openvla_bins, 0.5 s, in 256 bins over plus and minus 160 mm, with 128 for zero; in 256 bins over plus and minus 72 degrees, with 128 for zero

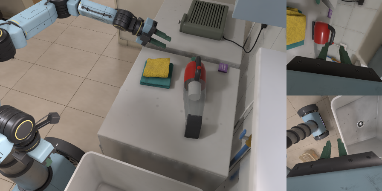R -294 190 665, -1 61 79, 89 37 -27, 22. L 99 -235 991, 89 38 25, 42 -49 -76, 35. Camera 858, 1 -61 -79

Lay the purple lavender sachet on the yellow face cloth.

128 128 128 128 128 128 51 198 138 94 126 139 117 80
